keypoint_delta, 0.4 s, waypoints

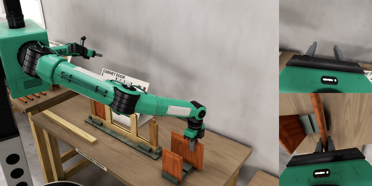R 234 858 1073, 0 100 0, 67 0 74, 16. L -327 664 1920, 61 42 67, 74 -1 -67, 60. Base. Camera 1775, -1 46 89, 100 3 0

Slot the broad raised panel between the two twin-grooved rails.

R496385509511500513490500490 L499500500500499500500499500 B500500500
